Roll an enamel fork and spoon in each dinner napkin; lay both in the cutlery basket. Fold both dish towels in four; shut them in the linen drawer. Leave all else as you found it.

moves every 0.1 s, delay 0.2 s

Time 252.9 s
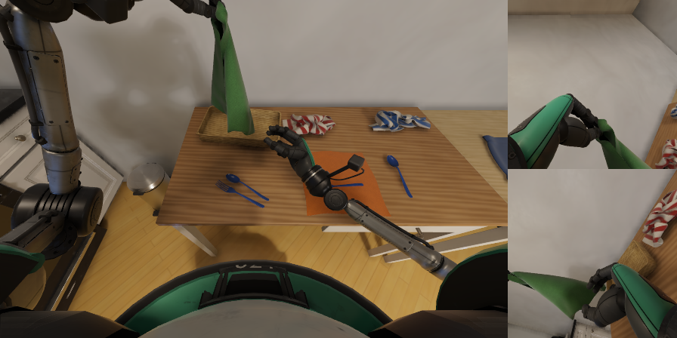C555 R514582335409470528524515596029t515525624i523568625m506569625r490540567l478539560e610587239 L486520351549565558455576454000t517461625i524450626m507454625r490457556l478458551e415577282 E500552

R489505503501498519500 L500485500498501503500
R489504502502498518500 L500485501499501503500
R490504501501497518500 L500485501499501503500
R490504502501497518500 L500485501498501502500
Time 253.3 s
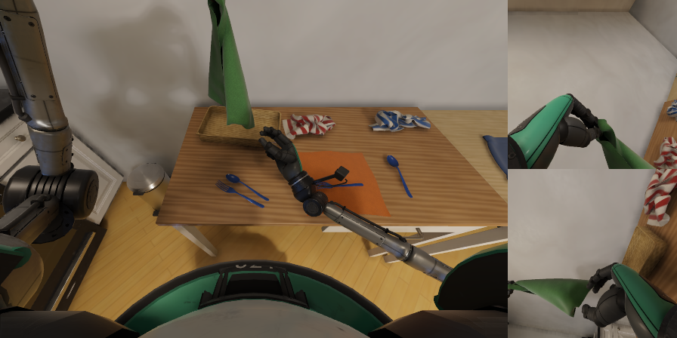C555 R510583336419446524516519597029t515525624i523568625m506569625r490540567l478539560e605590247 L486514352547568555451573452000t517461625i524450626m507454625r490457556l478458551e415571287 E500552

R490505502501497518500 L500484500498501502500
R491504502501498514500 L500487500499501502500
hold
R499500500500500502500
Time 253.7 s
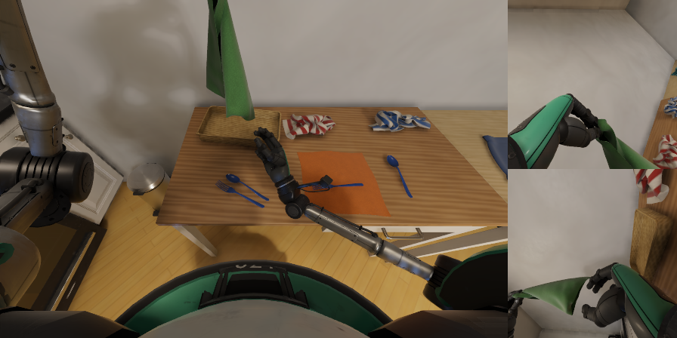C555 R506584336435427520507520598029t515525624i523568625m506569625r490540567l478539560e596595252 L486508352546571553448570451000t517461625i524450626m507454625r490457556l478458551e416564292 E500552

hold
hold
R500499500
hold
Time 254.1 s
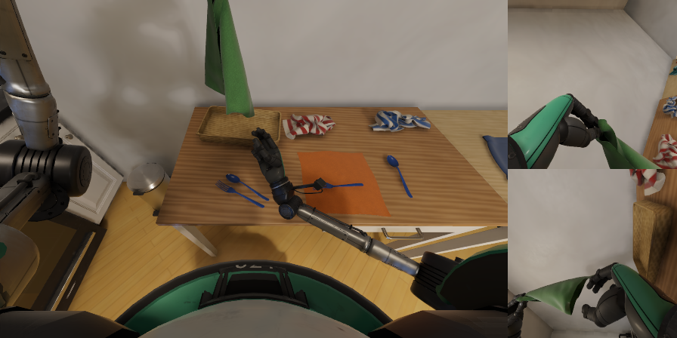C555 R506585336440423519505520598029t515525624i523568625m506569625r490540567l478539560e593596253 L486507352545572553447569451000t517461625i524450626m507454625r490457556l478458551e416562293 E500552

hold
hold
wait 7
R495497499497496504500t500498500i500502500m500502500
R491494499494492508500
